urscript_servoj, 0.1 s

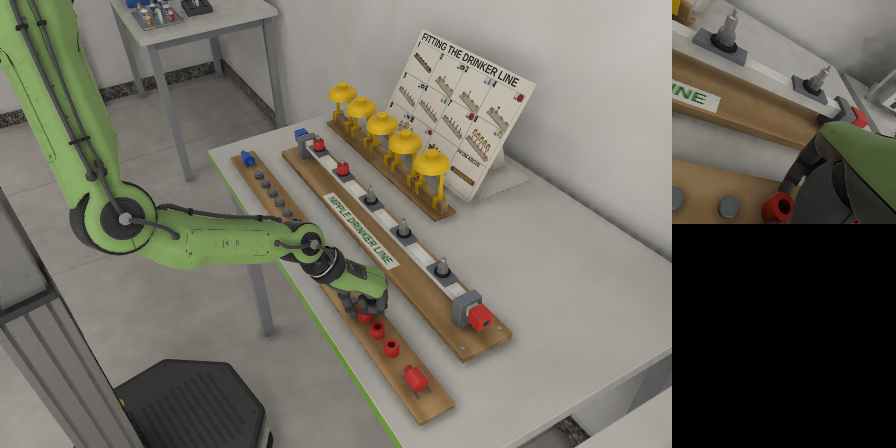R joints -11 26 72 -33 46, 373 -417 28, -1 0 -100, 82 -57 0, 15, tips 15 26 124, 16 68 125, 6 43 74, -10 40 66. Torso joints 937. Base. Camera -48 -939 786, 45 63 -63, 78 -62 -7
servoj([-0.1839, 0.4551, 1.2515, -0.5699, 0.8009])
rq_move(215)
set_thumb([0.015, 0.026, 0.124])
set_index([0.016, 0.068, 0.125])
set_middle([0.006, 0.043, 0.074])
set_ring([-0.010, 0.040, 0.066])
set_torso([0.937])
set_base([0.000, 0.000, 0.0000])

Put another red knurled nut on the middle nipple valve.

rq_move(255)
set_thumb([0.015, 0.031, 0.124])
set_index([0.016, 0.064, 0.125])
set_middle([0.006, 0.044, 0.074])
set_ring([-0.010, 0.041, 0.066])
set_base([0.000, 0.000, -0.0005])
